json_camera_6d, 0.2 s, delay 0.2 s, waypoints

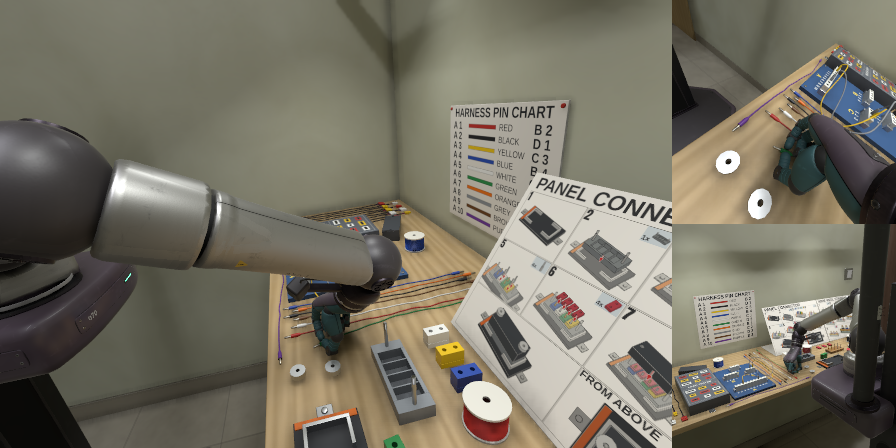R -20 229 576, -6 97 22, -41 -22 88, 0, tips 19 39 102, 19 60 103, 6 43 70, -10 40 62, -21 39 56. Base. Camera 405, -12 -93 -35
{"arm": {"position": [-0.020, 0.229, 0.576], "rotation": [-0.910, 0.035, -0.412, -0.409, -0.224, 0.884], "gripper": 0.000, "thumb": [0.019, 0.039, 0.102], "index": [0.019, 0.060, 0.103], "middle": [0.006, 0.043, 0.070], "ring": [-0.010, 0.040, 0.062], "little": [-0.021, 0.039, 0.056]}, "base": [0.000, 0.000, 0.000]}

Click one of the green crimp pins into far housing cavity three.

{"arm": {"position": [-0.022, 0.229, 0.584], "rotation": [-0.905, 0.032, -0.423, -0.415, -0.272, 0.868], "gripper": 0.000, "thumb": [0.020, 0.052, 0.097], "index": [0.021, 0.048, 0.100], "middle": [0.006, 0.043, 0.066], "ring": [-0.010, 0.040, 0.058], "little": [-0.021, 0.040, 0.053]}, "base": [0.000, 0.000, 0.001]}
